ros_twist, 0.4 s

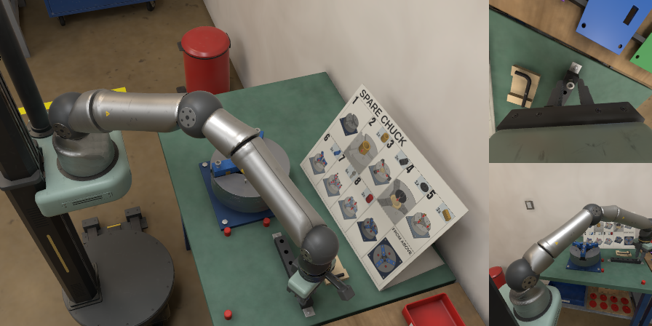R 462 -541 47, 0 0 -100, -87 -49 0, 28. Base. Camera 155 -967 1140, 21 59 -78, 95 -31 1

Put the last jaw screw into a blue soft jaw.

twist: {linear: {x: 0.000, y: 0.002, z: -0.001}, angular: {x: 0.00, y: 0.00, z: 0.00}}
gripper: {position: 0.000}
cmd_vel: {linear: {x: 0.000, y: 0.000}, angular: {z: 0.000}}
